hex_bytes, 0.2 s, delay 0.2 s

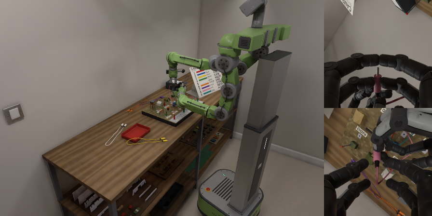R 89 668 1704, 5 92 39, -1 39 -92, 26, tips 18 -21 146, 18 21 146, -18 20 146, -18 -20 146. L 132 703 1721, -7 -9 99, -77 64 0, 0, tips 19 7 130, 18 -4 130, -18 -12 129, -18 11 129. Base. Camera 921, 0 47 89, 100 0 0

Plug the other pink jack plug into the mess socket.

7FB803809800800800D717FF80080280080D8028007FC80D8007FA801800800800800800800FFF800800800800800800800800800800800800800800800
